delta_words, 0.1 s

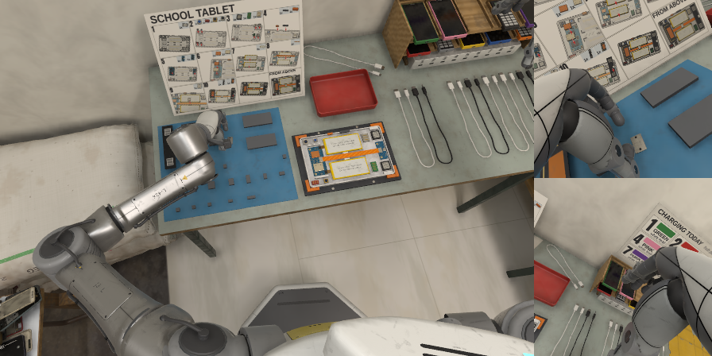R 429 490 460, 0 100 0, -6 0 100, 104, tips 9 -10 133, 25 112 135, 7 113 135, -11 113 131. L -135 927 493, 24 97 5, 2 5 -100, 14, tips 16 -29 122, 18 -72 124, 7 -47 81, -11 -43 71. Base. Camera 956, -1 93 36, 100 1 0

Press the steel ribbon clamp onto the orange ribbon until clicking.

R right 0 L right 1 down 1 close 1t500500500m499500500r500500500 B500500500
